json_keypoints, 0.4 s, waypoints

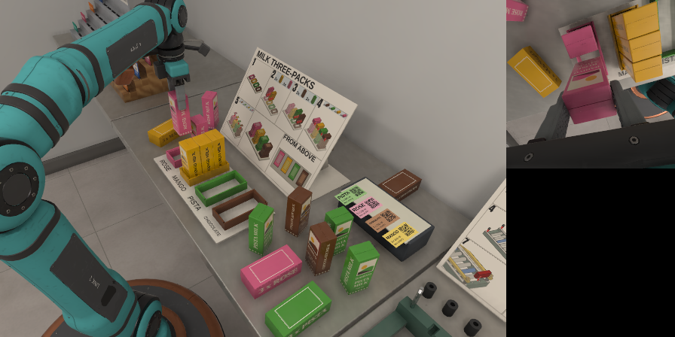R 379 285 206, 0 0 -100, -6 -100 0, 49. Base. Camera 80 -555 694, 42 64 -64, 84 -54 0
{"arm": {"points": [378.9, 285.0, 326.0, 381.2, 319.5, 206.0, 376.7, 250.6, 206.0]}, "base": [0.0, 0.0, 0.000]}

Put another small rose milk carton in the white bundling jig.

{"arm": {"points": [384.8, 285.3, 276.2, 386.9, 318.3, 156.2, 382.6, 252.7, 156.1]}, "base": [0.1, -0.6, 0.001]}
